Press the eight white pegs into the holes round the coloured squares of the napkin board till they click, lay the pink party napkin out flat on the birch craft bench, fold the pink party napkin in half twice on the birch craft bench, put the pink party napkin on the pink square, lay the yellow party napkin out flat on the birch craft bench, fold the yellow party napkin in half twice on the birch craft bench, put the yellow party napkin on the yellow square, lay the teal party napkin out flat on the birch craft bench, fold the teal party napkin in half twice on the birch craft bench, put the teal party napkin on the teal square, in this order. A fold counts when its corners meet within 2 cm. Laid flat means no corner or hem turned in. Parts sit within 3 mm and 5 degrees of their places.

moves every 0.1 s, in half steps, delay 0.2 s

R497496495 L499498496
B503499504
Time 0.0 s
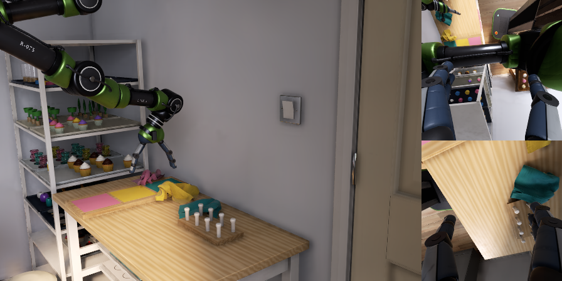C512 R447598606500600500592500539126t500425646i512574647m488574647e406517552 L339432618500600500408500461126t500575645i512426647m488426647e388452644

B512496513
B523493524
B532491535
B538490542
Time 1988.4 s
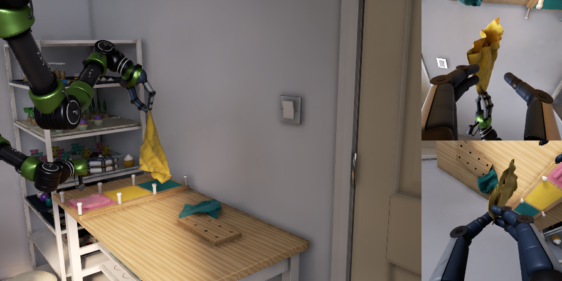C512 R443547622536593507411532531000t500496645i512507648m488511646e390540548 L410594611588500548452500588043t500531645i512470647m488470646e299552594

R500498500494496499500
R498498498496498499500
R498498498
hold
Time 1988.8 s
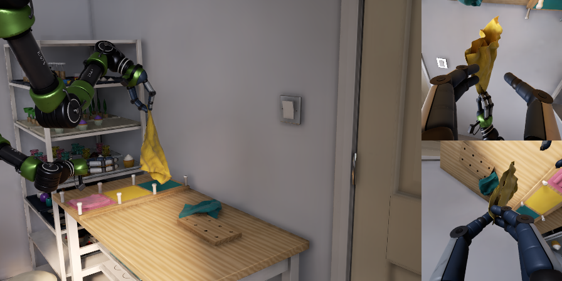C512 R443547622536593504410534527000t500496645i512507648m488511646e390539549 L410594611588500548452500588043t500531645i512470647m488470646e299552594

hold
hold
hold
hold
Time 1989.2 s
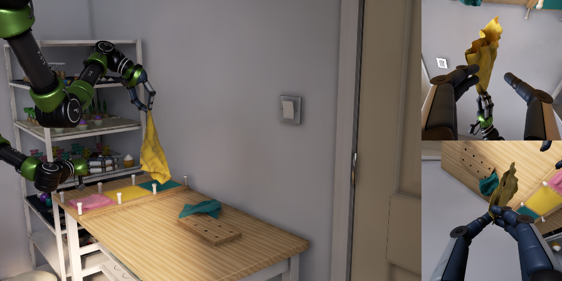C512 R443547622536593503410534527000t500496645i512507648m488511646e390539549 L410594611588500548452500588043t500531645i512470647m488470646e299552594

hold
hold
R499498496
hold
hold
R499498496
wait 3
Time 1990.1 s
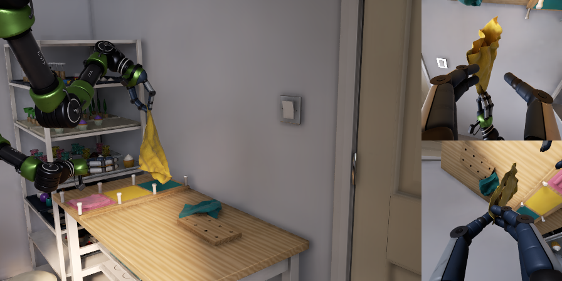C512 R443547622536593503410534527000t500496645i512507648m488511646e390539549 L410594611588500548452500588043t500531645i512470647m488470646e299552594

hold
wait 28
R501498496499498496500
R501498494499496494500 L497500495
R501498494500492490500 L497500493
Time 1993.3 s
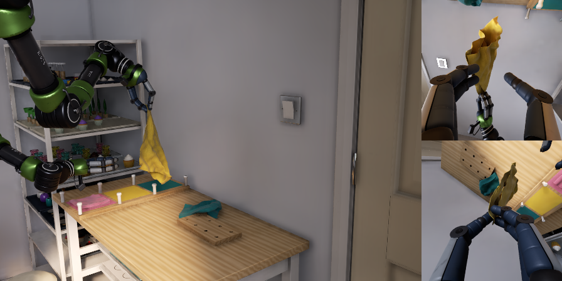C512 R443547622536593503410534527000t500496645i512507648m488511646e390539549 L410594611588500548452500588043t500531645i512470647m488470646e299552594

R501496494501490486500 L496502491
R501498494499488484500 L496502491
R501498494499488484500 L496502491
R501498494499488484500 L494502491
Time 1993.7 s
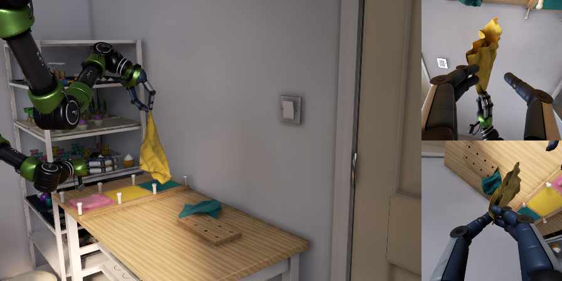C512 R444547621541591504411539524000t500496645i512507648m488511646e389540547 L409594610588500548452500588043t500531645i512470647m488470646e299552595

R502498492501488484500 L494502491
R504498493501488484500 L494502491500502500500
R504500493499488484500 L494502491
R503498495499488484500 L494502491
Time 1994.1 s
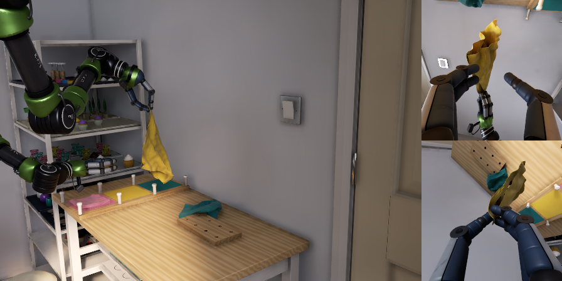C512 R444547621549587507413547517000t500496645i512507648m488511646e387543543 L409595609588500548452500588043t500531645i512470647m488470646e299552595

R501498494499488484500 L494502491
R501498494499488485500 L494502491
R502498492499488485500 L496502491
R504500493501488484500 L496502491
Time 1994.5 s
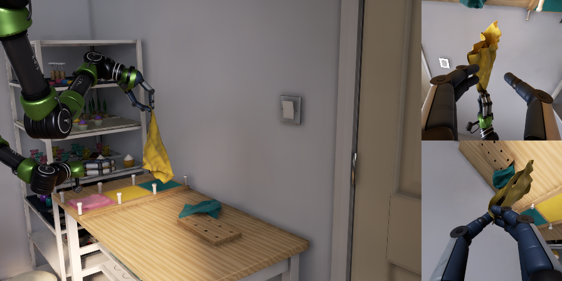C512 R445547620556582510417555511000t500496645i512507648m488511646e386545539 L408595608588500547453500588043t500531645i512470647m488470646e299552595

R504498493501488484500 L496500491
R502500492501488484500 L494500491500502500500
R502498492499488484500 L494502491
R502500492499488484500 L493502493
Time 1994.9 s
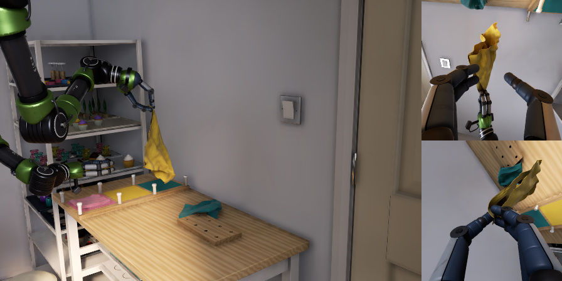C512 R446547620562577514422562505000t500496645i512507648m488511646e384547534 L407596606588500547453500588043t500531645i512470647m488470646e299552596

R502498492499488484500 L495502493
R502500492499488484500 L493502493
R504500493501488484500 L494502491
R504500493501488484500 L494502491
